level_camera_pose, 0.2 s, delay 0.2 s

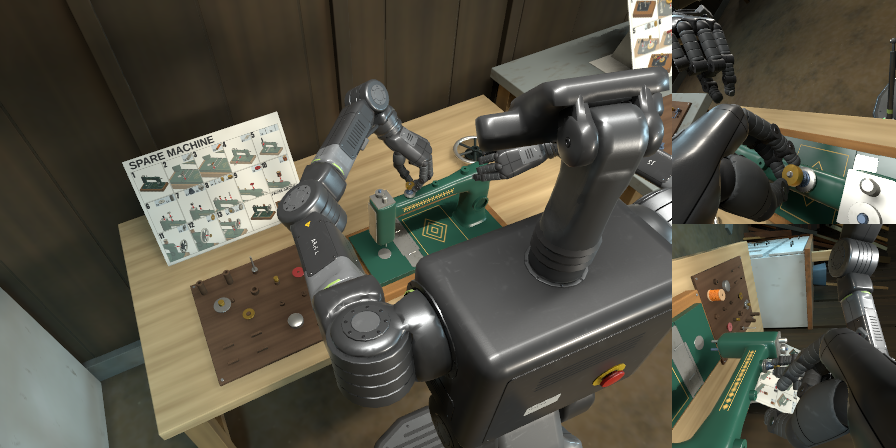R 260 755 794, -54 68 50, -78 -19 -60, 10, tips 15 29 124, 15 64 125, 6 43 75, -10 40 66, -22 39 59. L 107 788 810, 0 100 0, -93 0 36, 1, tips 5 -40 121, 25 -58 125, 6 -54 124, -10 -43 56, -22 -42 51. Base. Camera 1036, -6 75 66, 100 8 0
R565689448446568550422481440010t500500500i500500500m500500500r500500500l500500500 L527697452500600500407500536001t500500500i500500500m500500500r500500500l500500500 B500500500

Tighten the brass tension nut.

R565689448446568550422482440010i499501501r500500499 L527697452500600500407500536000t512488496i497510497m500505498r500500501l501500501
